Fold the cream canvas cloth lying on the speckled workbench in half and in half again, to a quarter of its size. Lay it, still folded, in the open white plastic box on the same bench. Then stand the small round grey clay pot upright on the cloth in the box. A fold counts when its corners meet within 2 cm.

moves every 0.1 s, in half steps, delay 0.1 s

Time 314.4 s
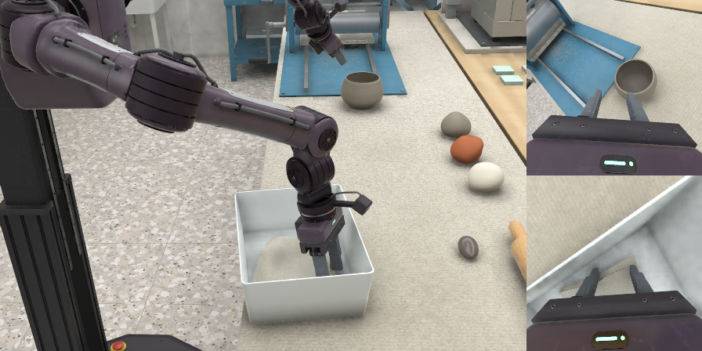C529 R525679474517598487459495409056e463573442 L552642686542572556548534419045e455558663

R499504499
R499504499
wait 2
R497504497500500500503
R497504497500498500506
R499504496500494500500
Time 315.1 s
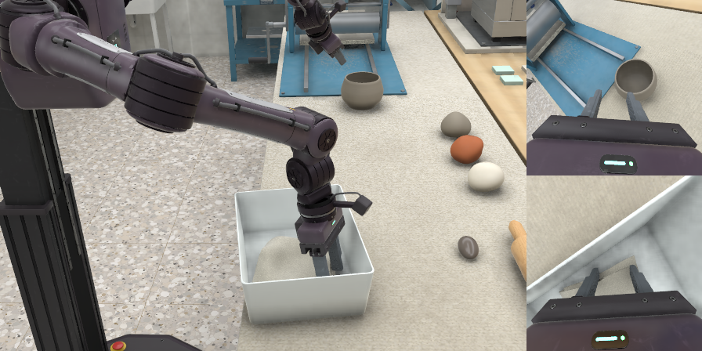C529 R525679474517598487459495409056e463573442 L551642686542572556548534419045e455558663

R500504494500490500510
R500504494500486500500
R500504494500484500505
R500504494500484500500
R499504496500484500500
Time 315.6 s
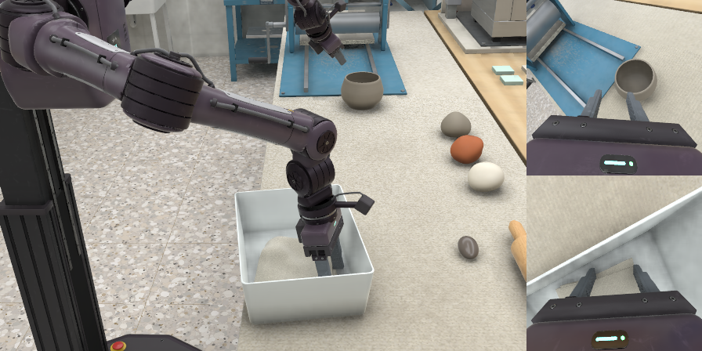C529 R526679473519598490469496405069e463573441 L551642686542572556548534419045e455558663

R497504494500486500500
R497504494500488500500
R497504494499490501500
R497504494499494501500
R497504494499498501497
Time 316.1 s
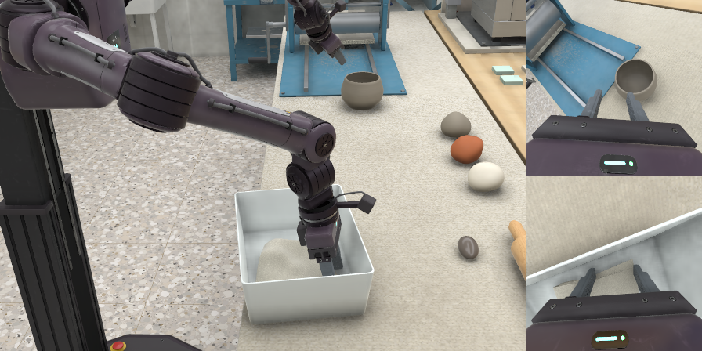C529 R526679473520598492480496402069e462572440 L551642686542572556548534419045e455558663

R497504494499500501496
R496504496499500501509
hold
hold
hold
hold
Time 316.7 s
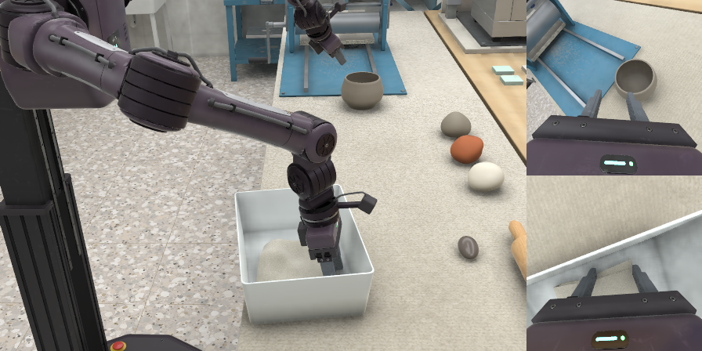C529 R527679472519598492480496402065e462572440 L551642686542572556548534419045e455558663

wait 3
R496498496
R496492496
R497482497499498499500
R499474499
R496472499500498500500
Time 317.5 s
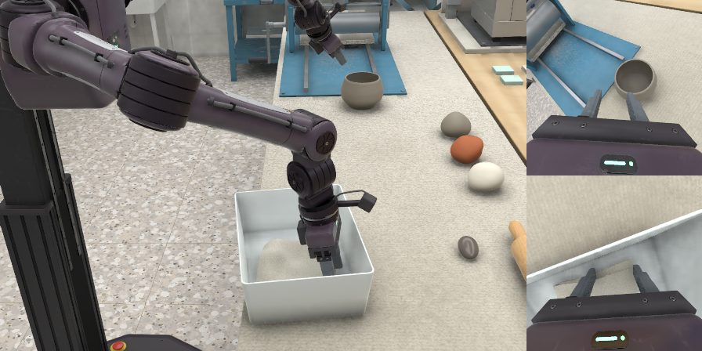C529 R526678472519598492481496402068e461571439 L552642686542572556548534419045e455558663

R493474498501496501500e500482497
R486476500503494503500
R477478502504492501500
R475482502504490501500
R475488502506490503500
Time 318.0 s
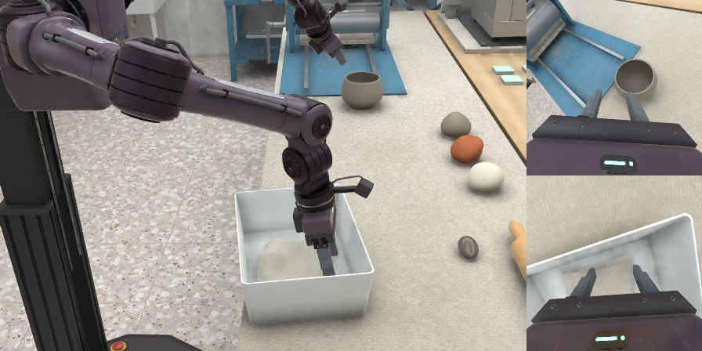C529 R524671473519598494485497401068e459567436 L552642686542572556548534419045e455559663

R479494504504492504500
R486496503503494503500
R492498500
hold
hold
